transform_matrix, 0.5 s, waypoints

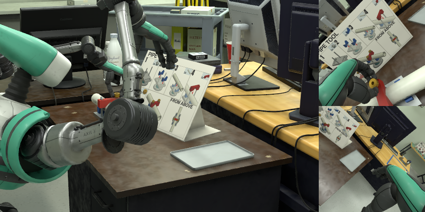R 429 -285 385, 0 0 -100, 100 0 0, 96, tips 15 -12 123, 21 106 124, 4 106 125, -13 107 122, -28 104 102. L 700 250 148, 0 0 -100, -97 23 0, 17, tips 14 -31 124, 24 -63 125, 5 -63 125, -10 -43 56, -22 -42 51. Base. Camera -452 -1378 700, 62 73 -29, 77 -64 0
right matrix: 0.000 1.000 -0.001 0.429 1.000 0.000 0.000 -0.285 0.000 -0.001 -1.000 0.385; gripper: 0.096; thumb: 0.015 -0.012 0.123; index: 0.021 0.106 0.124; middle: 0.004 0.106 0.125; ring: -0.013 0.107 0.122; little: -0.028 0.104 0.102
left matrix: -0.226 -0.974 -0.001 0.700 -0.974 0.226 -0.001 0.250 0.001 0.001 -1.000 0.148; gripper: 0.017; thumb: 0.014 -0.031 0.124; index: 0.024 -0.063 0.125; middle: 0.005 -0.063 0.125; ring: -0.010 -0.043 0.056; little: -0.022 -0.042 0.051
base: 0.000 0.000 0.000

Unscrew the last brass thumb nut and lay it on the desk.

right matrix: 0.000 1.000 0.000 0.429 1.000 0.000 0.000 -0.286 0.000 0.000 -1.000 0.385
left matrix: 0.788 -0.615 0.001 0.700 -0.615 -0.788 -0.002 0.249 0.002 0.001 -1.000 0.149; gripper: 0.002; thumb: 0.017 -0.050 0.117; index: 0.022 -0.054 0.122; middle: 0.005 -0.054 0.121; ring: -0.010 -0.042 0.056; little: -0.022 -0.041 0.051
